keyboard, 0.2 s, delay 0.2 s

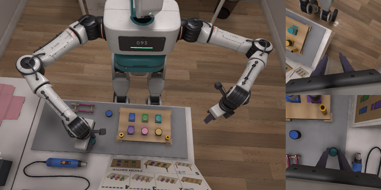R -215 955 195, 0 100 0, -17 0 -99, 36. L 380 859 294, 0 100 0, 86 0 51, 49. Base. Camera 989, 4 90 43, 100 -5 0

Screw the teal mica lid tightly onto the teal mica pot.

R> d34 r22 w13 q17 x8
